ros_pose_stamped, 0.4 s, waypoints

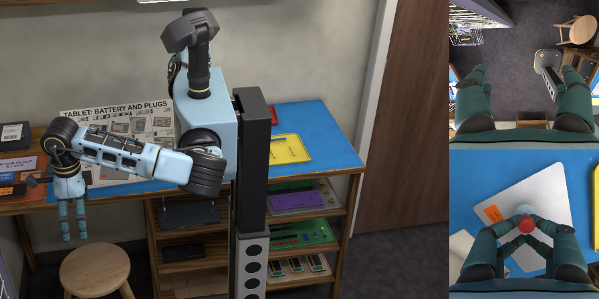R -25 -471 895, 0 0 -100, -92 38 0, 5, tips 19 -8 129, 19 13 130, -19 7 127, -19 -3 127. L 387 409 1341, 0 0 -100, 0 -100 0, 112, tips 19 66 131, 19 -66 131, -19 -66 131, -19 66 131. Base. Camera 207 1409 2227, -13 -80 -59, -99 16 1
right_pose: {position: {x: -0.0247, y: -0.4713, z: 0.8945}, orientation: {x: 0.555, y: -0.832, z: 0.000, w: 0.001}}
right_gripper: {position: 0.0051}
right_thumb: {thumb_x: 0.0186, thumb_y: -0.0079, thumb_z: 0.1291}
right_index: {index_x: 0.0186, index_y: 0.0133, index_z: 0.1299}
right_middle: {middle_x: -0.0186, middle_y: 0.0067, middle_z: 0.1274}
right_ring: {ring_x: -0.0186, ring_y: -0.0031, ring_z: 0.1271}
left_pose: {position: {x: 0.3866, y: 0.4086, z: 1.3410}, orientation: {x: 1.000, y: 0.000, z: -0.001, w: 0.000}}
left_gripper: {position: 0.1117}
left_thumb: {thumb_x: 0.0186, thumb_y: 0.0661, thumb_z: 0.1311}
left_index: {index_x: 0.0186, index_y: -0.0661, index_z: 0.1310}
left_middle: {middle_x: -0.0186, middle_y: -0.0661, middle_z: 0.1310}
left_ring: {ring_x: -0.0186, ring_y: 0.0661, ring_z: 0.1310}
base: {forward: 0.0000, left: 0.0000, turn_left: 0.000}

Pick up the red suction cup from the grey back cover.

right_pose: {position: {x: -0.0213, y: -0.4572, z: 0.8942}, orientation: {x: 0.418, y: -0.908, z: 0.000, w: 0.001}}
right_gripper: {position: 0.0000}
right_thumb: {thumb_x: 0.0186, thumb_y: 0.0136, thumb_z: 0.1165}
right_index: {index_x: 0.0186, index_y: -0.0216, index_z: 0.1069}
right_middle: {middle_x: -0.0186, middle_y: -0.0193, middle_z: 0.1094}
right_ring: {ring_x: -0.0186, ring_y: 0.0225, ring_z: 0.1082}
left_pose: {position: {x: 0.3866, y: 0.4087, z: 1.3409}, orientation: {x: 1.000, y: 0.000, z: 0.000, w: 0.000}}
base: {forward: 0.0001, left: -0.0002, turn_left: 0.000}
